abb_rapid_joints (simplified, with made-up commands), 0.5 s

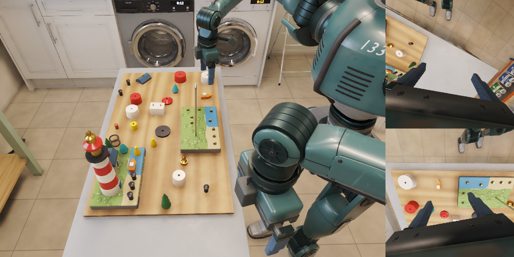R joints 105 91 -117 127 83 -81 38, 312 -375 1015, -1 0 -100, 2 100 0, 84. L joints 124 53 -118 111 -71 84 -128, 420 240 1149, 0 0 -100, 0 100 0, 110. Torso joints 504. Base. Camera 582 422 1595, -18 -67 -72, -96 27 -1
T_ROB_R: MoveAbsJ [104.8,90.6,-116.7,127.5,82.8,-81.0,38.4], v10, fine, tool0;
T_ROB_R: g_MoveTo 84.1;
T_ROB_L: MoveAbsJ [124.0,52.8,-117.6,111.0,-71.3,83.6,-127.6], v10, fine, tool0;
T_ROB_L: g_MoveTo 110.0;
Set_torso [503.8];
Set_base [0.0,0.0,0.0];

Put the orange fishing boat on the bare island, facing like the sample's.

T_ROB_R: MoveAbsJ [92.5,89.5,-124.0,116.3,74.8,-62.4,40.4], v300, fine, tool0;
T_ROB_R: g_MoveTo 33.6;
T_ROB_L: MoveAbsJ [124.0,52.9,-117.6,111.1,-71.3,83.6,-127.6], v10, fine, tool0;
Set_base [-0.1,-0.1,0.0];
